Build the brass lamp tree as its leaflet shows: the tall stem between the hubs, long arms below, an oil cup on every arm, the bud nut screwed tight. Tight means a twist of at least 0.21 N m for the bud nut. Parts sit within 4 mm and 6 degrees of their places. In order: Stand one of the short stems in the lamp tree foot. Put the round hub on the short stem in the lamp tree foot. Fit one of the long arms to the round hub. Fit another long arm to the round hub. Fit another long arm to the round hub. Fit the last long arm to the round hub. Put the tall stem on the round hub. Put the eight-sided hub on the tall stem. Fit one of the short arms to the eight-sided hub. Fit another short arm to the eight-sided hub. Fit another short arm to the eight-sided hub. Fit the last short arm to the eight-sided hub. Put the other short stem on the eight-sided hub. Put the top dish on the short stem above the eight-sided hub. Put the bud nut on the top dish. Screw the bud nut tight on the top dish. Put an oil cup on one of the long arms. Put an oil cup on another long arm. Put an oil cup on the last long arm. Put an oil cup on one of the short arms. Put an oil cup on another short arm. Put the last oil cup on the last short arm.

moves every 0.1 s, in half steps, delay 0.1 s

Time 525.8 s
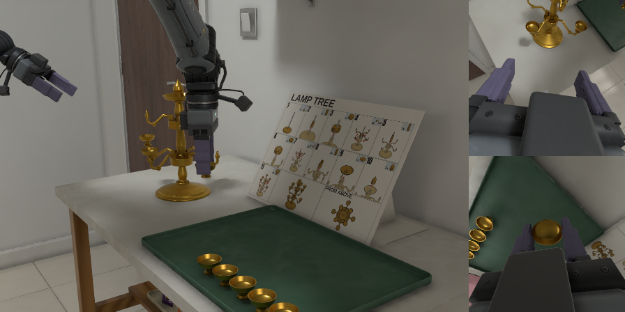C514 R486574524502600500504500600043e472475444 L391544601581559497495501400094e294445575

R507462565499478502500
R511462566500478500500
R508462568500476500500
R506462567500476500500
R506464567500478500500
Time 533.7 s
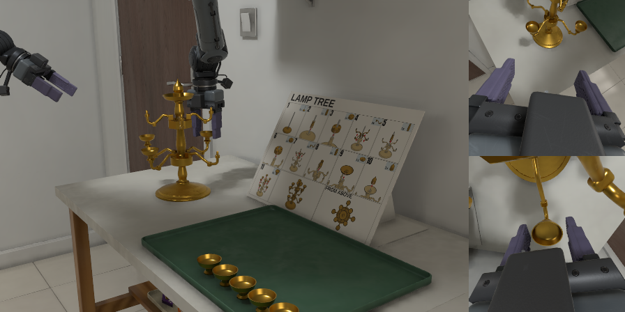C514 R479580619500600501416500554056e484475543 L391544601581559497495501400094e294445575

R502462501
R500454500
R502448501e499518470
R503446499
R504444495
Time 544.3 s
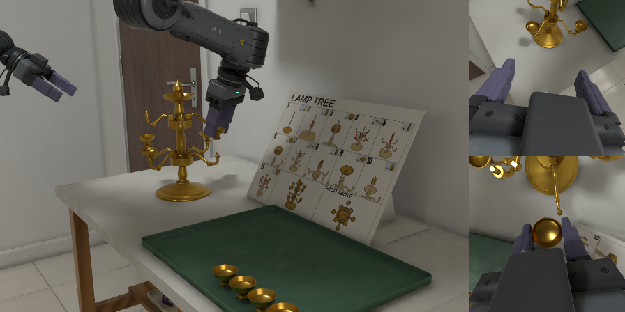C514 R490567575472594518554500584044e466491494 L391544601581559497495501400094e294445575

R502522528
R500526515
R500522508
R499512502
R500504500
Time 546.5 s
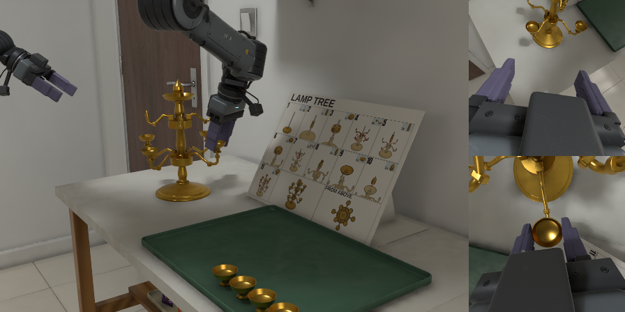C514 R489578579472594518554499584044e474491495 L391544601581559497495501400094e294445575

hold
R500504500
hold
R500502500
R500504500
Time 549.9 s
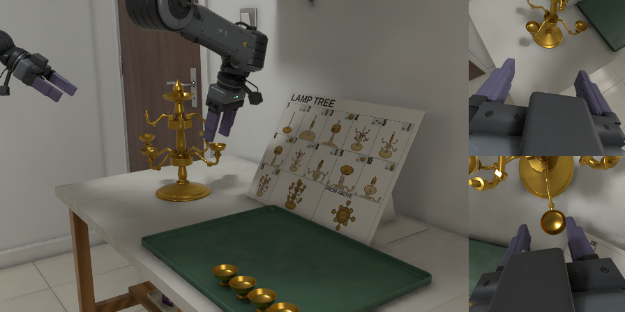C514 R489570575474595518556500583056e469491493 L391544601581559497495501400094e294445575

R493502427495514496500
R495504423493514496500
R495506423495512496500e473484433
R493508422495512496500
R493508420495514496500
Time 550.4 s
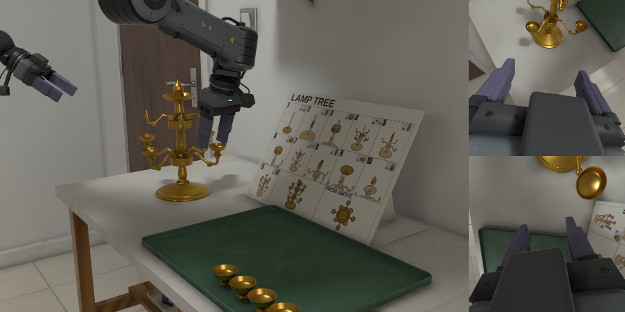C514 R488571554479596517566501575056e462488475 L391544601581559496495501400094e294445575

R500510420495514496500
R501512423495514496500
R505516424495514496500
R507520423493514496500
R509522425493514496500e491472455
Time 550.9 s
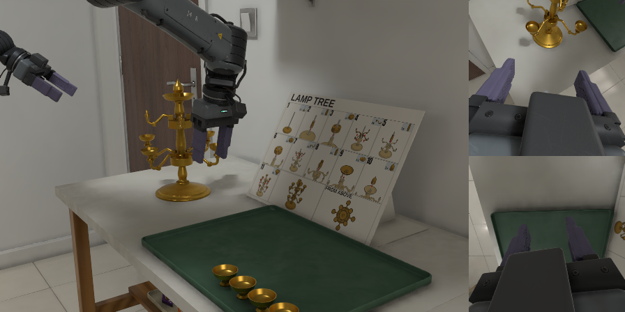C514 R488574532485598514576503565056e458481457 L391544601581559497495501400094e294445575

R511524426495514496500
R511524426495514496500
R511520424495514494500
R509522423495514494500
R509524423495514496500e489478476
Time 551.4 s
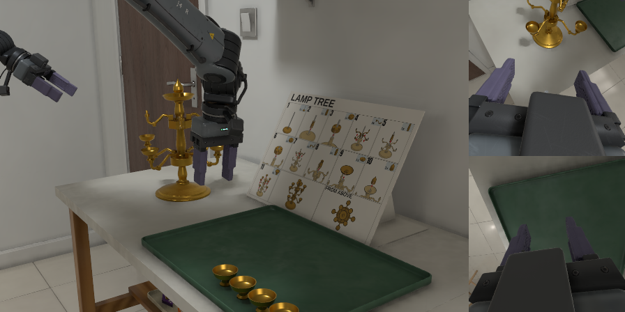C514 R491581510491599510584502554056e456473446 L391544601581559497495501400094e294445575

R511522424495514496500
R509522423493514496504
R509522423493514496500
R509522425495514494500
R510522421495514494500e489486488
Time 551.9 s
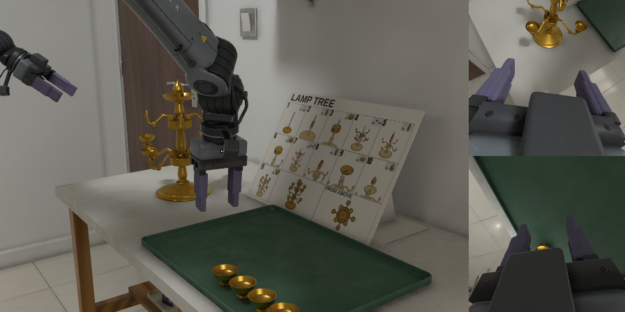C514 R494588486496600505591501540060e454466438 L391544601581559497495501400094e294445575

R509522423495512496500
R511522426495512496500
R512522428493514496500
R509526438495512496500
R507530452497508497503
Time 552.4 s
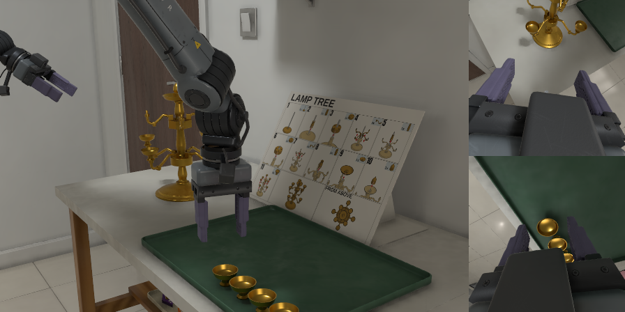C514 R496594466500600501596500529060e453465436 L391544601581559497495501400094e294445575

R505534470496506499500
R502538486
R499540496
R501538498500500500495
R500532500
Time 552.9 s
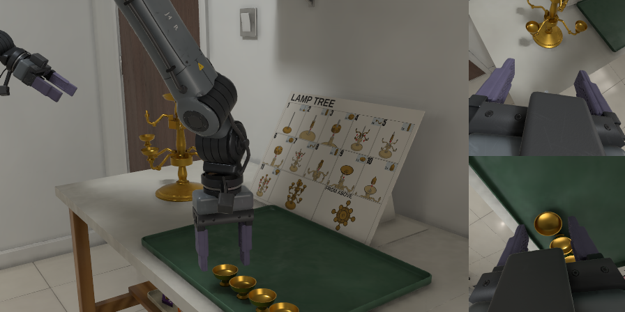C514 R497605461500600499596500526063e458470441 L391544601581559497495501400094e294445575

R500524500
R500514500500500500504
R500506500
hold
hold
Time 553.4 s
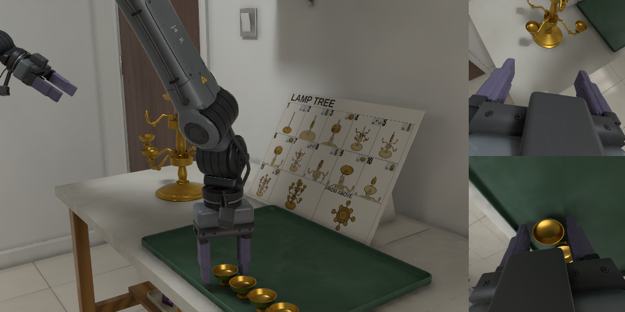C514 R497609462500600499596500526057e460472443 L391544601581559497495501400094e294445575

hold
R502500501
R504500501
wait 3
R500500500500500500460
R500500500500500500460
R500500500500500500460
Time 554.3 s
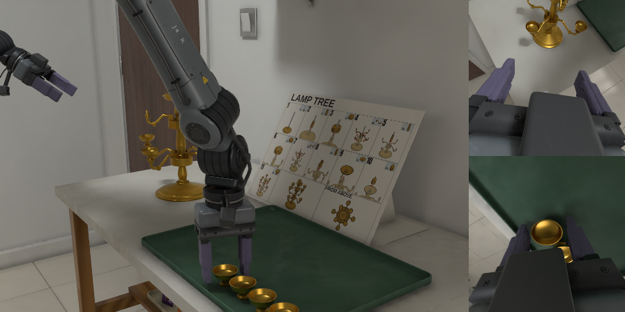C514 R497609462500600499596500526057e460472443 L391544601581559497495501400094e294445575

hold
R500500500500500500460
R500500500500500500490
R500500500500500500490
R500500500500500500490
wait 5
R500498500
R500496500
R500488500
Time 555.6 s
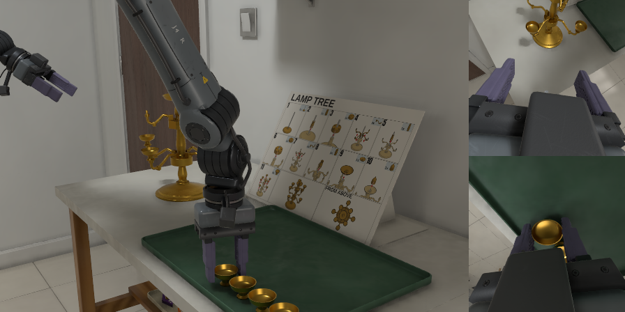C514 R497608462500600499596500526044e460472443 L391544601581559497495501400094e294445575

R501478498
R501466498e478482485
R499458502
R496458511
R496458520
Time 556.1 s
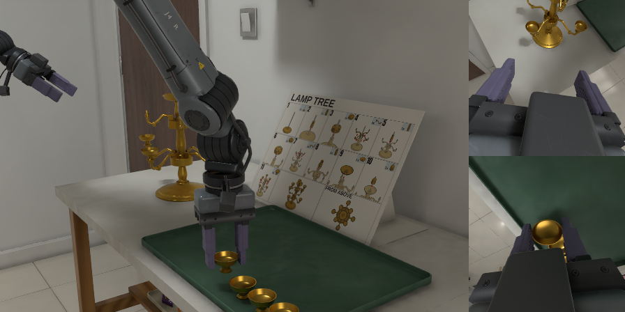C514 R497601462500600499597500526044e456468439 L391544601581559497495501400094e294445575

R493458537
R490460551
R489464562
R488464565500502500500
R487464569
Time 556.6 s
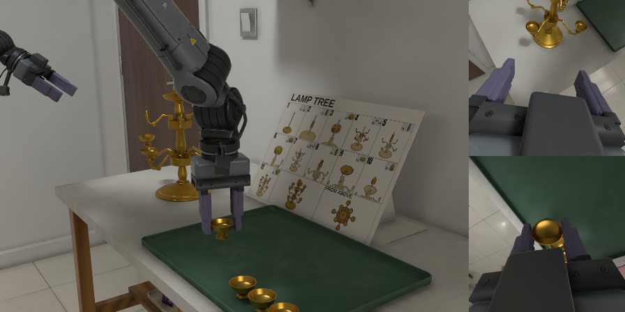C514 R495590473501600499596500526044e450464437 L391544601581559497495501400094e294445575

R489466570e481504515
R487466567
R487464567
R487464567
R487464569
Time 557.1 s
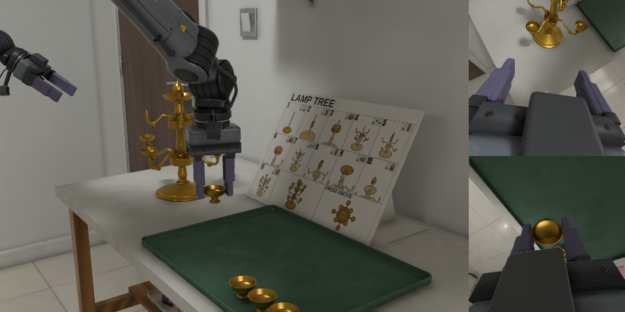C514 R492579492501600499597500525044e446465440 L391544601581559497495501400094e294445575

R487464569500502500500
R487464569
R487464567
R489464568
R487466567
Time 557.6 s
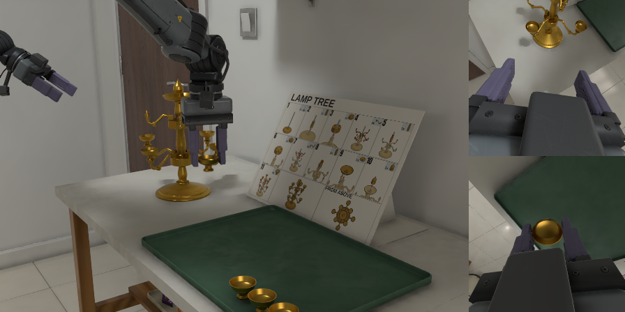C514 R488568513501600499597500524044e451469443 L391544601581559497495501400094e294445575

R487464567
R487464567
R487466567500502500500
R489464570
R491464570
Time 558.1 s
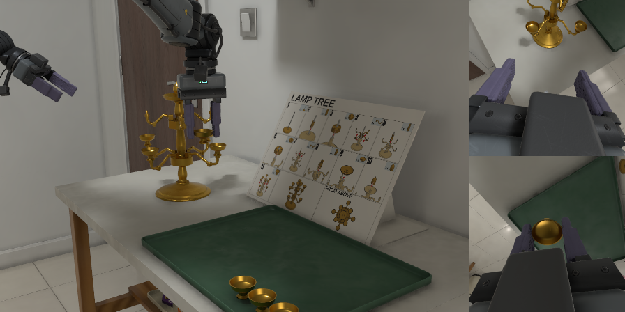C514 R485559530501600499597499524044e463476447 L391544601581559497495501400094e294445575

R494466572
R497470570
R500472573
R504474575
R506476575502502501500
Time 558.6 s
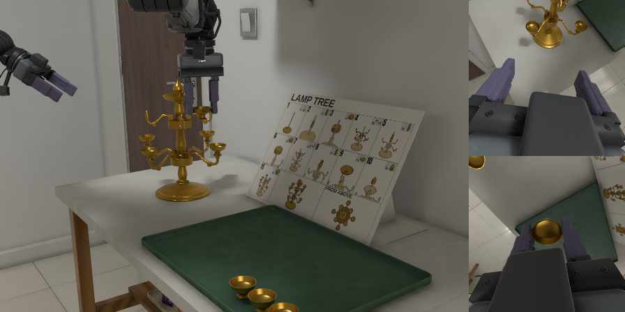C514 R484550552501600499597499524044e475486465 L391544601581559497495501400094e294445575

R507476573
R505474573
R505474573
R505476573
R505478573500502500500
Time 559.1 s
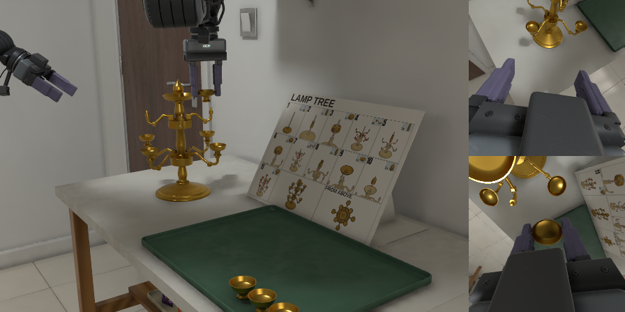C514 R485543571501600500597499523044e477490481 L391544601581559497495501400094e294445575

R500482575
R492486573
R486490573
R479494573
R477498573
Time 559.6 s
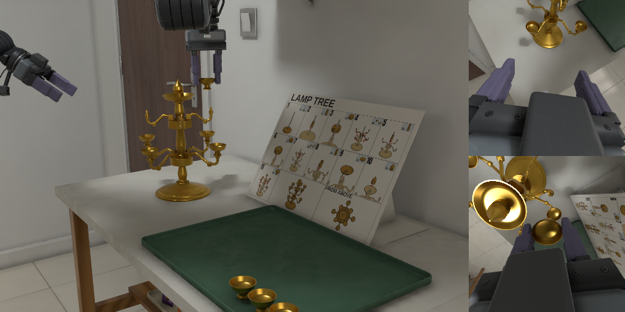C514 R484539591501600499598499522044e479491501 L391544601581559497495501400094e294445575

R474502569
R466502563500502500500
R457502551
R446504540
R441508528
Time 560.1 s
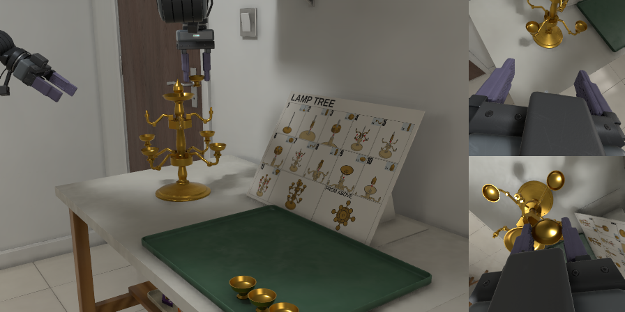C514 R474539610501600499598499521044e475487522 L391544601581559497495501400094e294445575

R447514517
R457520510
R474522504
R485518502
R494512500
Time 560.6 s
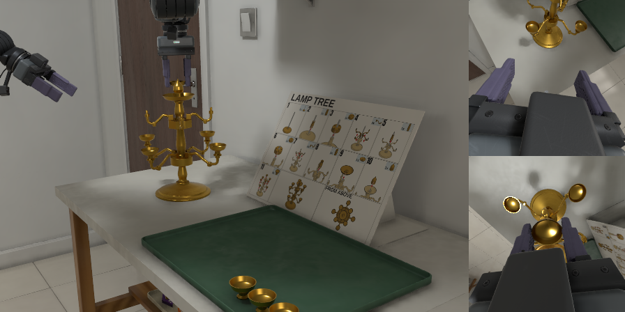C514 R463544614501600499598499521044e472485525 L391544601581559497495501400094e294445575

hold
hold
hold
R501502498
R503506499
R503508499
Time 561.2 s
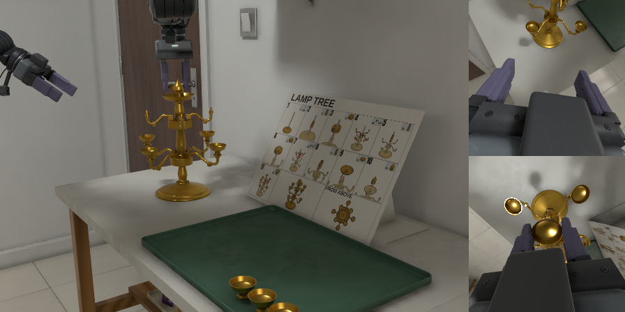C514 R462546614501600499598499521044e471485525 L391544601581559497495501400094e294445575

R502508501
R500508500
R499508502
R500508500
R502508501
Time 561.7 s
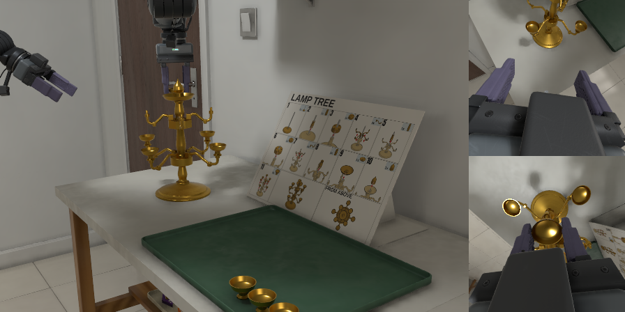C514 R462548614501600499598499521044e471485525 L391544601581559497495501400094e294445575

R502508501
R500508500
R498508499
R498510499
R500508500
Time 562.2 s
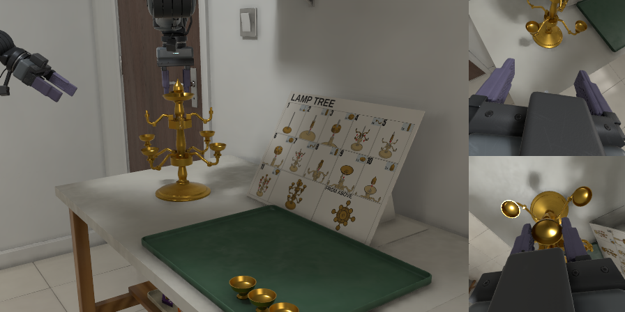C514 R462551614501600499598499521044e471485525 L391544601581559497495501400094e294445575

R502504501
R500504500
hold
R499502502
R501504503
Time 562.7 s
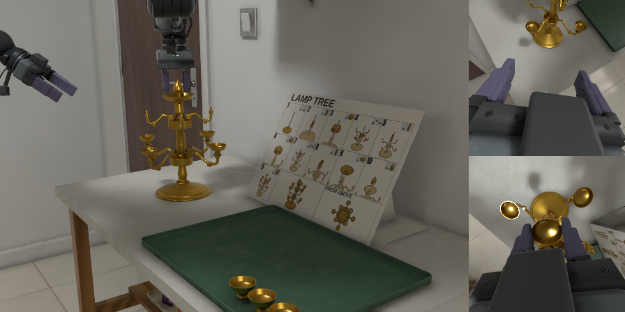C514 R463552614501600499598499521044e470485525 L391544601581559497495501400094e294445575

R500504500
R501504498
R500504500
R500504500
R500502500
